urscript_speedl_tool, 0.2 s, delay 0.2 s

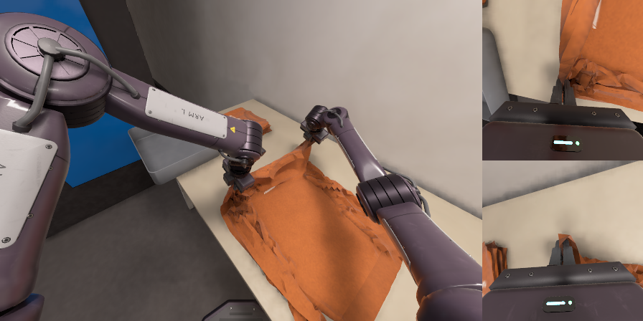R 328 505 651, 27 84 47, 60 24 -76, 3. L -26 500 377, -12 97 23, 57 26 -78, 3. Base. Head 0 45. Camera 606, -1 70 71, 100 1 0

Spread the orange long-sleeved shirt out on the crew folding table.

speedl(in_tool([-0.021, 0.008, 0.048, 0.00, 0.00, 0.00]), a=5) # right
rq_move(246) # right
speedl(in_tool([-0.004, 0.007, 0.054, 0.00, 0.00, 0.00]), a=5) # left
rq_move(253) # left
set_base([0.000, 0.000, 0.00])
set_head([0.00, 0.00])
